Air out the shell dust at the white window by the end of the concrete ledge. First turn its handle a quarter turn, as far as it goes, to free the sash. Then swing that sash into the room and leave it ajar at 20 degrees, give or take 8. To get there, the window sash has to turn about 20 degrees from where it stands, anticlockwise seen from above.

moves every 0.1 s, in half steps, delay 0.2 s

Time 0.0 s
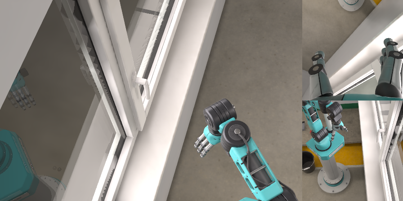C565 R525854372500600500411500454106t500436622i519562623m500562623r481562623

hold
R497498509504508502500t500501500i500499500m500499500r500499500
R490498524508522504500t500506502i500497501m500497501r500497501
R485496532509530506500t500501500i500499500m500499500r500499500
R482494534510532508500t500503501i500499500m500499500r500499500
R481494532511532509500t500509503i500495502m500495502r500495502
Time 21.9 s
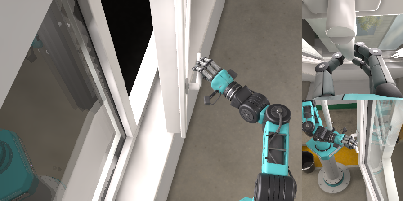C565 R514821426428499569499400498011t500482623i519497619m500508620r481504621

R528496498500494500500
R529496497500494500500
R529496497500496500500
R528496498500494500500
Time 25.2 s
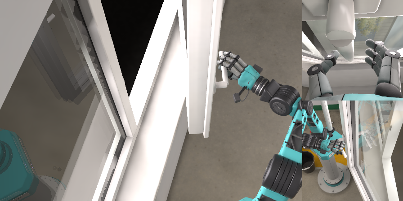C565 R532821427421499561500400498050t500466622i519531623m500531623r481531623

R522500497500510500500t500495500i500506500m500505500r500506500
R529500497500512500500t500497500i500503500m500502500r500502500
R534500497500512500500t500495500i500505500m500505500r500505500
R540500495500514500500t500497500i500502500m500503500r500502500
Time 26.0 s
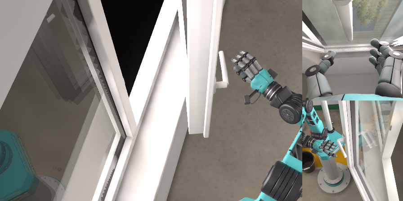C565 R546821426432499573499400498067t500459622i519540623m500540623r481540623

R540500495500514500500t500495500i500505500m500505500r500505500
R535500495500514500500t500498500i500502500m500502500r500502500
R531500496500512500500t500495500i500505500m500504500r500505500
R527500497500510500500t500498500i500502500m500501500r500502500
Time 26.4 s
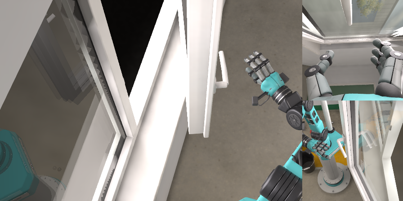C565 R555821425440499580499400498075t500455622i519544624m500544623r481544623

R521502498498508501500t500495500i500505500m500504500r500505500
R512500499t500492500i500507500m500507500r500507500
R504500499t500489500i500510500m500510500r500510500
Rt500490500i500511499m500511500r500509500
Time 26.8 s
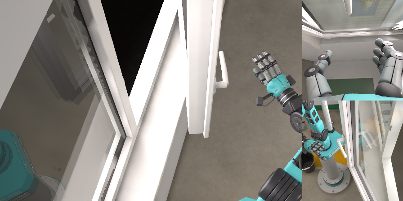C565 R561821424446499584499400498081t500452622i519548624m500547623r481548623

Rt500490500i500507500m500509500r500507501
Ri500507500m500506500r500506500
Rt500495499i500504500m500503500r500504500
hold
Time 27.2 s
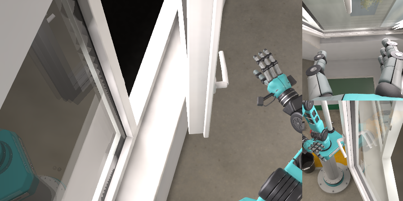C565 R561821424446499584499400499106t500439623i519560623m500560623r481559624

hold
hold
hold
hold
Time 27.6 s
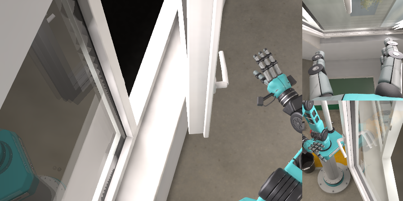C565 R561821424446499584499400499106t500437622i519563623m500562623r481562623

hold
hold
hold
hold
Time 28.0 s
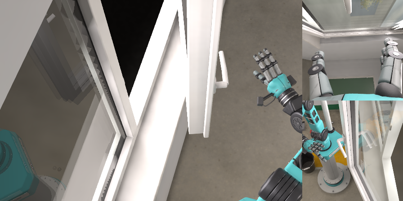C565 R561821424446499584499400499106t500436622i519563623m500562623r481562623

hold
hold
hold
hold
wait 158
done
